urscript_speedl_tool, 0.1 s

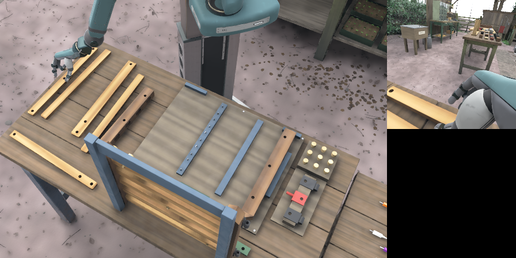R -549 1334 1087, -27 83 -49, -88 0 48, 26, tips 15 18 124, 15 75 125, 6 43 74. Base. Camera 1397, 0 85 53, 100 0 0

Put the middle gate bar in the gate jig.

speedl(in_tool([0.002, -0.002, 0.001, 0.00, 0.00, 0.00]), a=5)
rq_move(187)
set_thumb([0.000, 0.000, 0.000])
set_index([0.000, 0.000, 0.000])
set_middle([0.000, 0.000, 0.000])
set_base([0.019, 0.000, -0.10])
